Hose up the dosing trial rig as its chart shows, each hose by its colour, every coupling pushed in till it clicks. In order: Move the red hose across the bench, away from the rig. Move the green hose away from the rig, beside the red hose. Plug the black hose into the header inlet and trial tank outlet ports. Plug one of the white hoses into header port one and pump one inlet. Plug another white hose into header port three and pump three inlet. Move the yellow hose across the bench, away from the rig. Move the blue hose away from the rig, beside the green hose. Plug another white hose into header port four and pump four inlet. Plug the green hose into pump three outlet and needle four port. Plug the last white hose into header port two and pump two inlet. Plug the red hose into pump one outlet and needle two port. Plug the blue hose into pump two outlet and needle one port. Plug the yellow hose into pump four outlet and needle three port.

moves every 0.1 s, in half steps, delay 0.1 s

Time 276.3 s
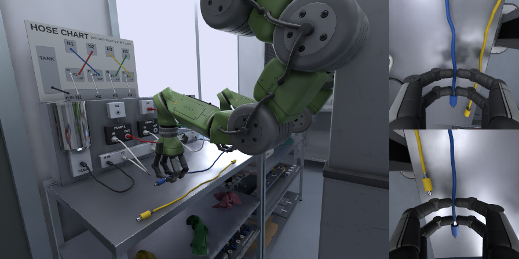C510 R533567472500600503422498562001t519491631i518508631m482510631r482491631e589526422 L473566399493600501577506436002t519510630i518493629m482491630r482509630e528517342

R454432506504450506500 L470398534512550524500
R450436506504448508500 L470404532512554524500
R452442500504448508500 L474412530510554522500
R456454490504446510500 L480428528508554520500
R458462482502444514500 L484444528506554520500
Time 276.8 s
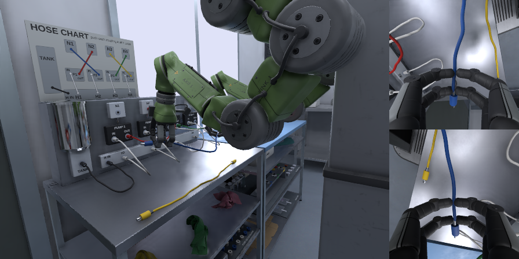C510 R522551473493600506404492525001t519491631i518508631m482510631r482491631e583517427 L466541407478596517541525412002t519510630i518493629m482491630r482509630e525516346

R460468478500444516500 L488454528504556520500m500510495
R462472476500446516500 L490458526504556518500e480508520
R462474476500446516500 L490460526504556518500e478506524
R460474478500444514500 L488460526504556518500e474502524
R454474490498446514500 L482460530502552516500t499495497e466496530
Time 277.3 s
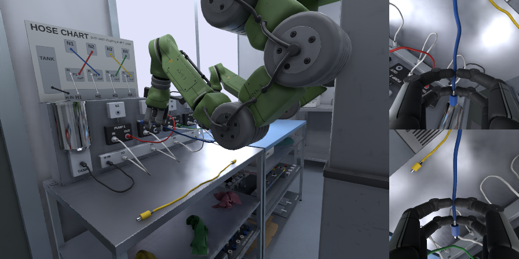C510 R509541467477597499408478469001t519491631i518508631m482510631r482491631e580515429 L462526417475590536481532407002t519510630i518493629m482491630r482509630e520517351

R448476506494452512500 L476464534500548514500
R432480532490458508500 L460470540496542512500
R420486557486464504500 L446476546494534510500
R416492567486470502500 L440480550490528502500
R420498563488476500500 L440482548488524494500
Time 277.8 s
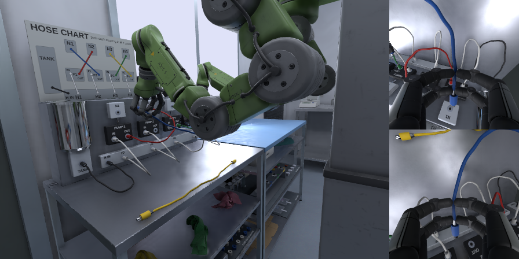C510 R492535471474595481432468435001t519491631i518508631m482510631r482491631e565507441 L453517427482588544440525424001t518510630i518493629m482491630r482509630e507513362

R436504544492486500500 L448484538484516482500
R452510528496494502500 L456486530482508470500i500507496
R456518516498498500500 L460488526482502464500
R452522510 L458492526480500464500
R448526502500502500500 L460502528484500470500
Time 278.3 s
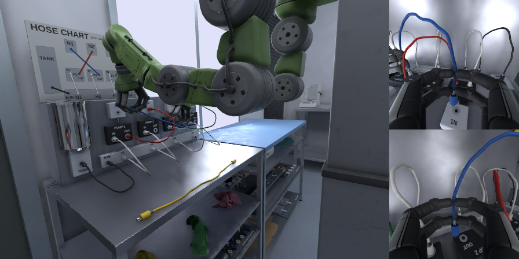C510 R476537482478593470441463429001t519491631i518508631m482510631r482491631e547501455 L440514437504595532434526430001t518510630i518493629m482491630r482509630e488491377

R448530492 L466510530490500482500
R456526488 L476516526496500492500
R470518490 L488516520e480500518
R484510494 L494512512
R494506498 L498506506
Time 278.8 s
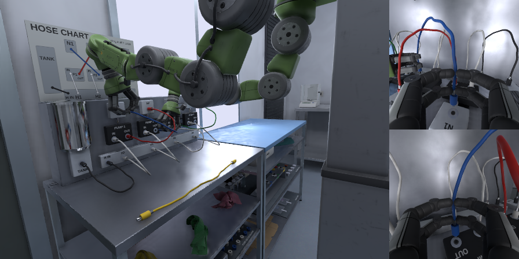C510 R461544482479593469440463429001t519491631i518508631m482510631r482491631e538501458 L431517445524595521439532428001t518510630i518493629m482491630r482509630e475480386

hold
R500502500500500500500
Lr500491496
R502498500
hold
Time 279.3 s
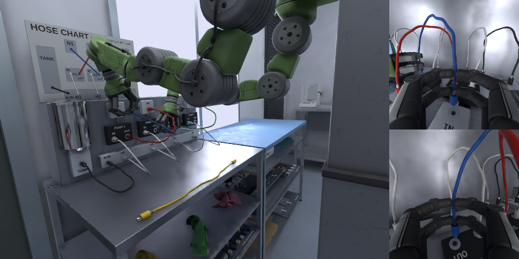C510 R460546482479593469440463429001t519491631i518508631m482510631r482491631e537502458 L430518447523595522439531427001t518510630i518493629m482491630r482509630e474481387

hold
hold
R504498498 L504496498
hold
L504498498
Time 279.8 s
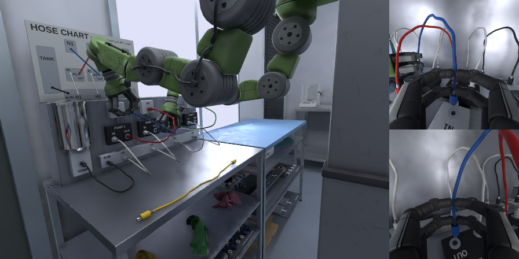C510 R460545482478593470440463429001t519491631i518508631m482510631r482491631e537502458 L430518446523595522439531427001t518510630i518493629m482491631r482509630e474481387

hold
hold
R496498506502502502500 L494496502502498504500
R488498514502504504500 L488494508504496508500
R484498516502504502500 L486494512504496506500
R486498512 L488498512
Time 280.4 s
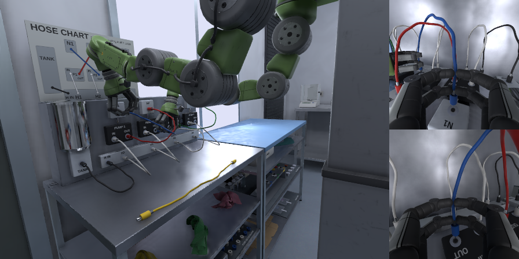C510 R459545483477593470440463429001t519491631i518508631m482510631r482491631e536501459 L429517447520595524439531427001t518510630i518493629m482491631r482509630e474482387

R490498508 L490498508
R496498504 L494498504
R498496504
hold
hold
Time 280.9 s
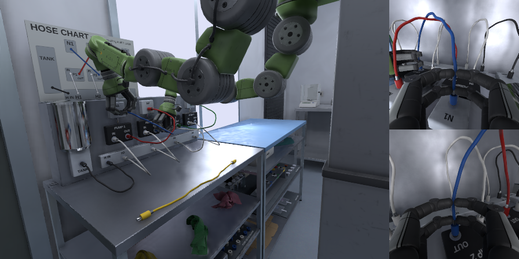C510 R456545485477593471439463430001t519491631i518508631m482510631r482491631e534500460 L426517449519595525440531427001t518510630i518493629m482491631r482509630e472482388

hold
R494498506t500507495i500488493m500489493r500511493 L494500506t500493496i500509495m500512493r500489494
R488498510t500511493i500483489m500483489r500517489 L488500510t500490494i500514491m500517489r500484490
R488498510t500512492i500481488m500482488r500518488 L488500510t500489493i500516490m500519488r500482489
R488500510 Lt500489493
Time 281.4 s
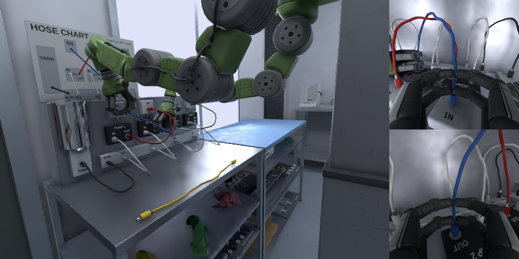C510 R456545486477593471439463430001t519491630i518507631m482509630r482491630e533499461 L425517450518595525439531427001t518510630i518493629m482491631r482509630e471481389

Ri500481487 Lm500519488
hold
Rt500512492 L492500508t501488493
hold
Li500516489
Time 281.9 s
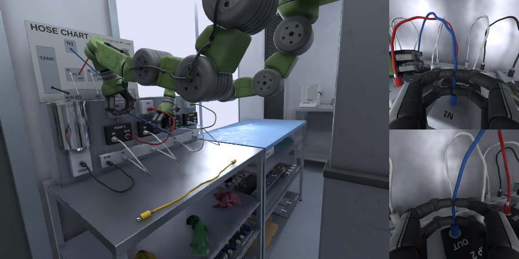C510 R455546486477593471439463430000t519491630i518507630m482509630r482491630e532498462 L425517451518595525440531427000t518510630i518493629m482491631r482508630e470481390

Li500517489m500519487r500481488
hold
R496496508
R494496510
R494496512
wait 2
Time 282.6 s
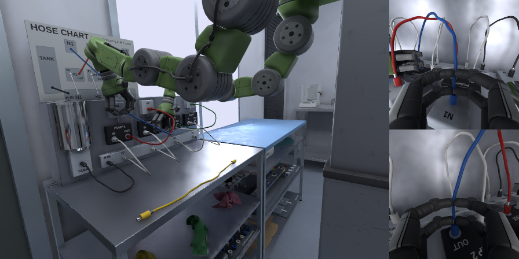C510 R455546486477593471439463430000t519491630i518507630m482509630r482491630e532498462 L425517451518595525440531427000t519509630i518494630m482491631r482508630e470481390

Ri500482488m500483489 Lt500489493i500516489m500519488r500482489
Rt500506495i500490492m500490493r500511493 Lt500494495i500509493m500511492r500489493
Rt500496499i500503498m500502498r500498498 Lt500504499i500496499m500498498r500503498
Rt500489500i500512500m500510500r500490500 Lt500510501i500487501m500490500r500511501
R496496508t500488501i500513500m500511500r500488500 Lt500511501i500486501m500489500r500512501
Rt500492501i500511501m500510501r500489501 L500500500m500490501r500512501
Ri500505501m500505501r500495501 Lt500503500i500496501m500491502r500506501
Rt500501500m500501500r500499500 Li500499500m500491502r500501500
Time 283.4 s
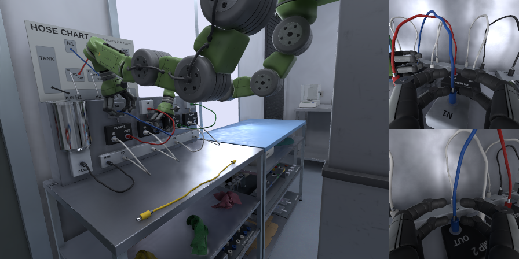C510 R454545488477593471439463430023t519480631i518519630m482520630r482480630e532498462 L424517451519595525439531427023t519520631i518481630m482485629r482519631e470481390

Rt500501500m500499500r500501500 Lm500497501
Ri500499500 Lm500501500
Rm500499500
R506496496e500492500 L506498496e496502502
R506496494 L506498494
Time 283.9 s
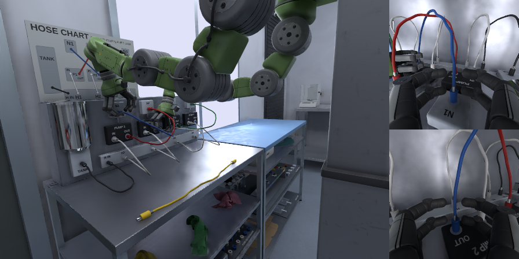C510 R454545488477593471439463430024t519480631i518520631m482521631r482479630e532498462 L424517452519595525439531427025t519521631i518480631m482479631r482521631e471481390

R508494496 L506492492
R512490496 L508486488
R522478500 L508474484
R532472502 L510466480
R548474502 L512474480500500502500
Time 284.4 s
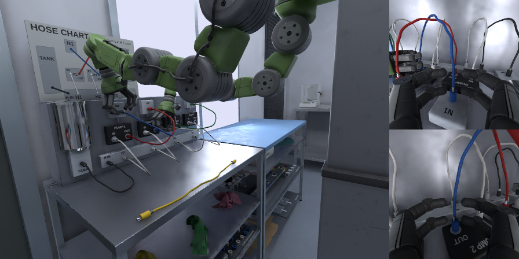C510 R456543487476593471439463430024t519480631i518520631m482520631r482480630e534498461 L425514449518595525440531426025t519520631i518480631m482480631r482521631e472480388

R564480500502500502500 L518486480502500506500t500503500i500496500m500497500r500503500
R572482488506498506500 L536494470506500518500t500506500i500494500m500494500r500505500
R576484476508498508500 L554496456510498528500t500505500r500505500
R574484466508498510500 L564496448512498532500
R570486462508498510500 L564498446512498532500m500499500
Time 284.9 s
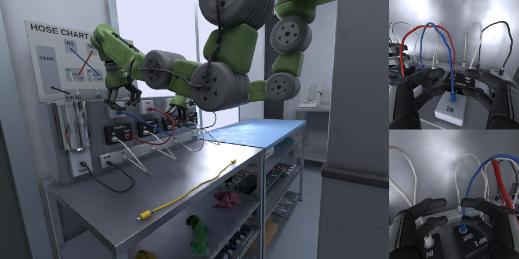C510 R472537485472593475441463428024t519480631i518520631m482520631r482480630e548503455 L432511442506595530437526427034t519525631i518475631m482475631r482524631e483486380

R564488462510500508500 L562502448512498532500
R564492460510504506500 L562508442510494532500
R564496452512512502500t500498500i500502500m500502500r500498500e570518438 L560514432510486528500
R550504446512524494500t500494500i500506500m500506500r500494500 L544522426506474514500
R532512444512538486500 L522530424502462498500
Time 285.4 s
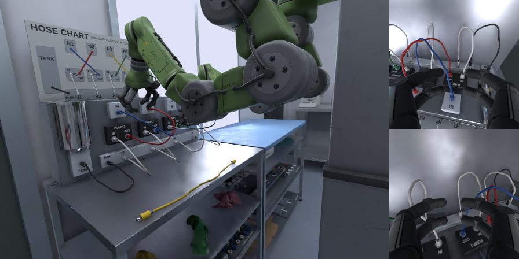C510 R490534475464592486441466427024t519480631i518520631m482521631r482479630e567511440 L447511426475588540435515425036t519526631i518474631m482474631r482526631e507507363

R518516444512548480500m500504500r500496500 L500538436500456488500
R512522446512552478500 L486544452498454484500
R506526446508552480500 L476546468498452482500
R502528446504550482500 L468548482498452482500
R494530446498546488500 L458554484496454482500
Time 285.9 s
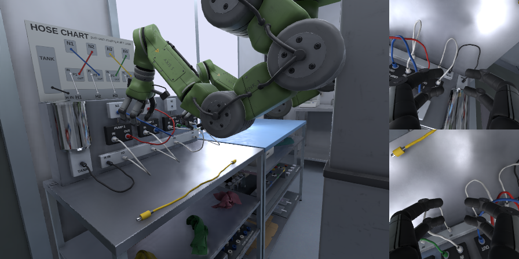C510 R496539460479597509411485457036t519474631i518526631m482526631r482474631e573514430 L447521411469590529471520406036t519526631i518474631m482474631r482526631e515511355

R488532446494544492500 L448558476496456482500
R484536446490544494500 L452562438496456482500
R482536446490544496500 L461564394496456480500
R482536444490544496500e478512494 L471564356496456480500
R482534444490544498500 L477560334494456482500
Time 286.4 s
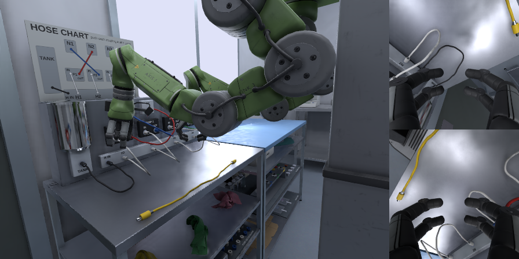C510 R492549446492599511400492499036t519474631i518526631m482526631r482474631e568517428 L435538396477596514516517403036t519526631i518474631m482474631r482526631e511511355

R482534446490544498500e478508494 L477560346494456482500
R482532448490544498500 L469562376494456482500
R484532450490544498500 L461560402494456482500
R484532452490542498500 L457558418494458482500
R488524462492532498500 L466544440494468486500
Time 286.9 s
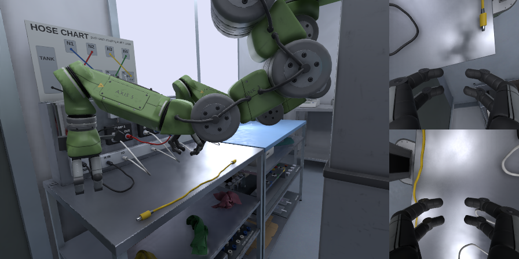C510 R488557432498600505407496537036t519474631i518526631m482526631r482474631e561520426 L428554362491599504553509415036t519526631i518474631m482474631r482526631e506512351

R492516476494520500500 L480528462494480492500
R500506488496510500500 L494510480496490498500
L502500494
hold
hold
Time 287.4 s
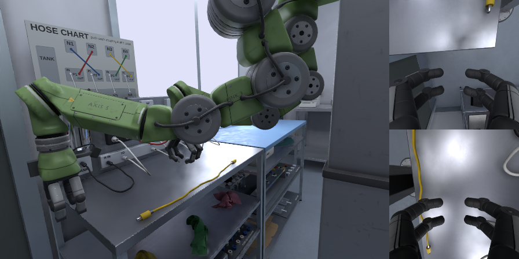C510 R485562425501600500417501556036t519474631i518526631m482526631r482474631e558522426 L422562349500600500570500429036t519526631i518474631m482474631r482526631e498512350

hold
R500500500
hold
L500500502
hold
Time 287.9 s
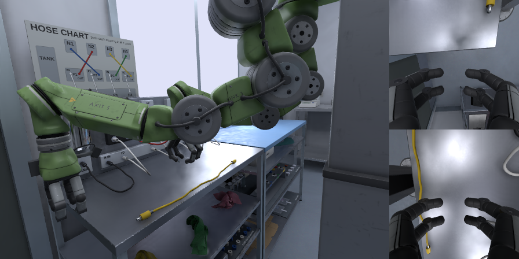C510 R485563425501600500417501556036t519474631i518526631m482526631r482474631e558522426 L421563350500600500570500429036t519526631i518474631m482474631r482526631e498512350

L502498502
hold
hold
B500499500
B500490500
B500476500
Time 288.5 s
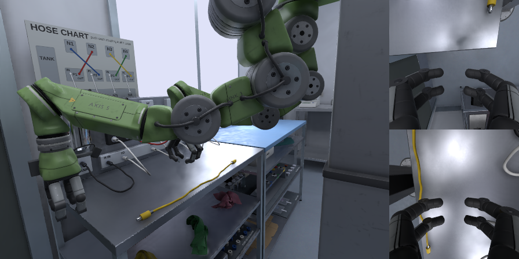C510 R485562425501600500417501556036t519474631i518526631m482526631r482474631e558522426 L421563350500600500570500428036t519526631i518474631m482474631r482526631e498512350

B500462500
B500451500
B500444500
B500442500
B500445500
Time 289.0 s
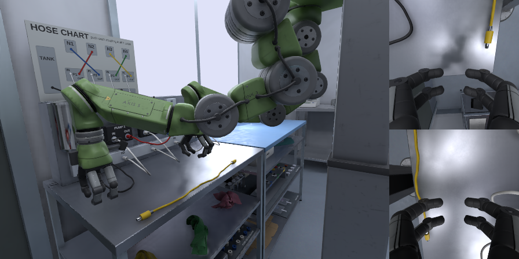C510 R499562442500600500417501556036t519474631i518526631m482526631r482474631e573523442 L435562367500600500570500428036t519526631i518474631m482474631r482526631e512512367

B500452500
B500463500
B500477500
B500491500
hold
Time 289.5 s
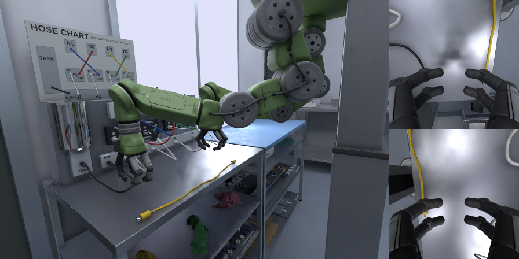C510 R513562459500600499417500556036t519474631i518526631m482526631r482474631e587522460 L450562384500600499570500429036t519526631i518474631m482474631r482526631e526512384

hold
hold
hold
hold
R514502498 L516498498
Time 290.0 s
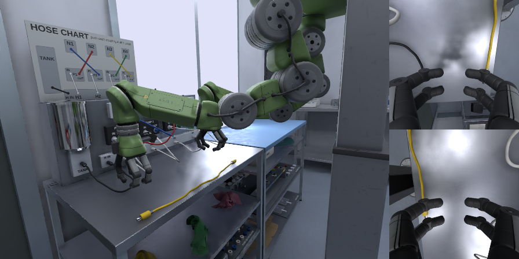C510 R513563459501600500417501556036t519474631i518526631m482526631r482474631e587522460 L449563384500600500570500429036t519526631i518474631m482474631r482526631e526512384

R524508486 L524506486
R540514472502500500500 L540514472500500502500
R554520462502500498500 L558520462498500502500
R564522460502500498500 L568520458
R562522462502500498500 L566518462498500502500
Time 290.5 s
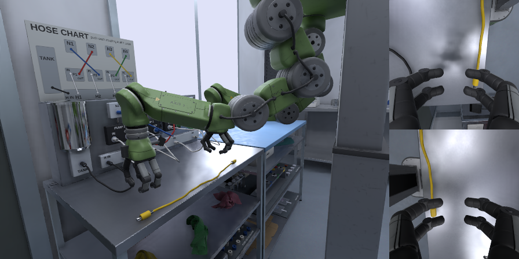C510 R521566454501600501417500556036t519474631i518526631m482526631r482474631e594525459 L458566379499600499570500428036t519526631i518474631m482474631r482526631e535515384

R546516472 L548514472
R530510484e514502500 L528510482498500500500e524516502
R514504492e514498500 L514506492
R504502498e506496500
Re500498500
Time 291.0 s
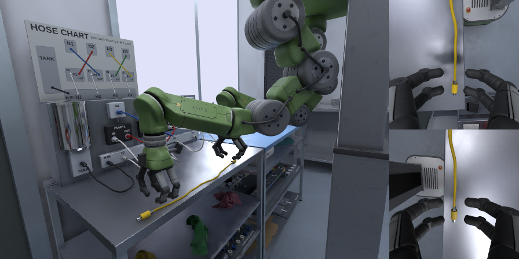C510 R532569447502600502417500556036t519474631i518526631m482526631r482474631e604528459 L469569372498600498570500428036t519526631i518474631m482474631r482526631e546518384

hold
L502498500
hold
hold
R500500502
hold
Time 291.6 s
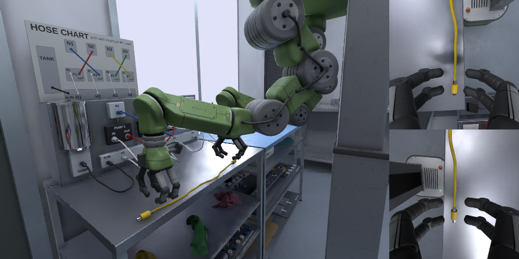C510 R531569447502600502417501556036t519474631i518526631m482526631r482474631e604528459 L469569372498600498570500428036t519526631i518474631m482474631r482526631e545518384

R502500500
hold
hold
R502506500500502500500t500506500i500495500m500495500r500505500 L502506498t500494500i500505500m500505500r500495500
R502514498500504500500 L500516496
R500524498500506500500i500495500m500495500r500505500 L498524494i500505500m500505500r500495500
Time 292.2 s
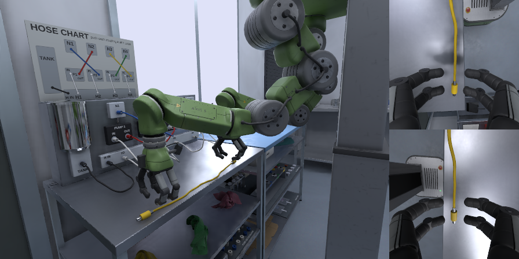C510 R531571447502600502418501557031t519477631i518524631m482524631r482476631e603528459 L469571372498600498570500428031t519523631i518476631m482476631r482524631e545519384

R500528498500506502500t500502500i500495500m500495500r500505500 L498528492t500498500i500505500m500505500r500495500
R502530500500504502500t500501500i500496500m500495500r500505500 L500528494t500499500i500505500m500505500r500496500
R502526500t500502500 L502526498t500498500
R504520500t500503500i500498500m500498500r500502500 L502518500t500497500i500502500m500502500r500498500
R504512500500500500500t500501499i500496499m500497499r500503499 L502512500t500499499i500503499m500503499r500496499
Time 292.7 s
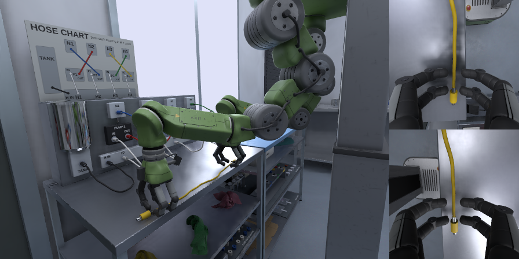C510 R531578447502600502420500560021t519481631i518518631m482517631r482483630e604532459 L468578371498600498570500428020t519519631i518483631m482483631r482518631e545521384

R502506502t500501500i500499500m500499500r500500501 L502506500t500499500i500501500m500500499r500499500
R502502500m500501500r500499500 Li500499500m500499500
Ri500502501r500499501 Lt500499501i500499501m500499501
Rt500502501i500498501m500497501r500503500 Lt500498500i500502500m500502500r500497500
Rt500505500i500496500m500495500r500505500 Lt500495500i500504500m500505500r500495500
Ri500495500r500505500 Li500505500
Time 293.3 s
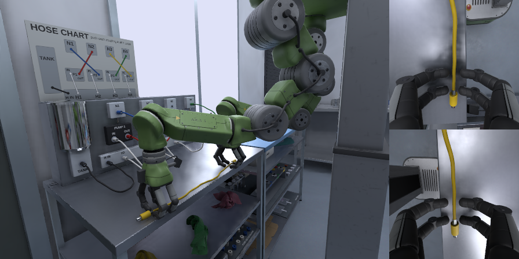C510 R531579447502600502420500560017t519483630i518516630m482517630r482483631e604532459 L468579371498600498570500428017t519517630i518484630m482483631r482516631e545522384

Rt500504500i500495500m500495500r500505500 Lt500496500m500505500r500495500
Rt500503501i500496501m500495500r500505500 Lt500497501i500504501m500505500r500495500
Ri500496501m500495500r500505500 Lt500497501i500504501m500505500r500495500
Rt500503500i500495500m500500499r500500499 Lt500497501i500504501m500499500r500500499
Rt500504500i500495500m500500499r500500499 Lt500496500i500505500m500499499r500500499
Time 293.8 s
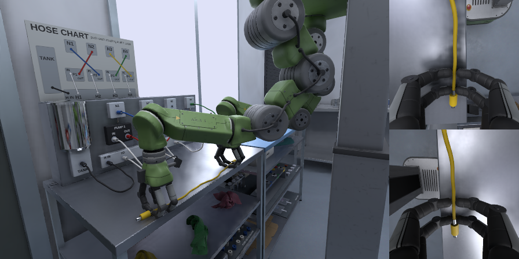C510 R531579447502600502420500560005t519489631i518510631m482511631r482489632e604532459 L468579371498600498570500428005t519510631i518490631m482489631r482510631e545522384

Rt500505500i500494500 Lt500496500i500506500
Rt500502500i500499500 Lt500495500
Rt500502498i500495497m500495498r500505498 Lt500499499i500503498m500503499r500497499
Rt500504496i500492495m500492496r500508496 Lt500496496i500507495m500507497r500493497
Rt500506496i500489494m500490495r500511495 Lt500494495i500511493m500510495r500490495
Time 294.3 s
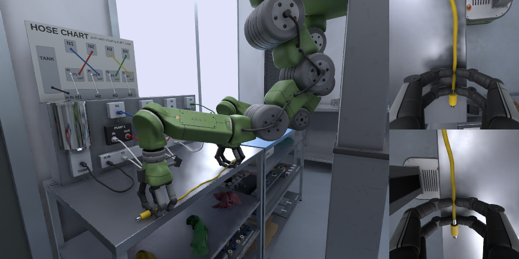C510 R531579447501600502420500560002t519491631i518509631m482511631r482489631e605532459 L468579371498600498570500428002t519509632i518491632m482488630r482510631e545522384

Rr500510495
hold
hold
Le500508500
hold
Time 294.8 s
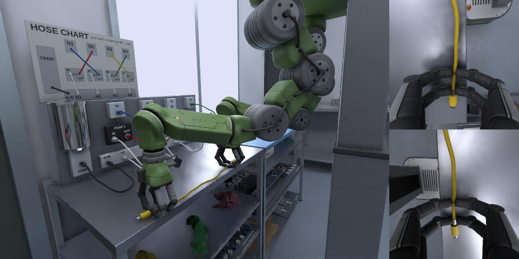C510 R531579447502600502420500560001t519491630i518508631m482510630r482490631e605532459 L468579371498600498570500428001t519509631i518491631m482490630r482508630e545522384

hold
hold
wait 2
R502494500 L502494500
R500484500 L504484504
R498462504502498500500 L504460516500502502500
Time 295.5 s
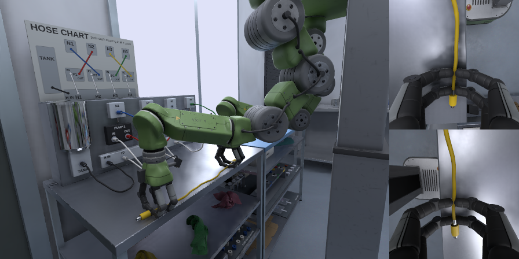C510 R531579447502600502420501560001t519491631i518508631m482510630r482490631e604533459 L468579371498600498570500428001t519509631i518491631m482490630r482508630e545523384

R498444510502494500500e488490498 L502438538502506504500e504500502
R498438530502486502500 L501426586504514508500e504498504
R496442552502478504500e498478502 L497424632506522510500e502488506
R498448568504472504500 L493426654508528512500
R498454576504470504500 L493432660510530514500
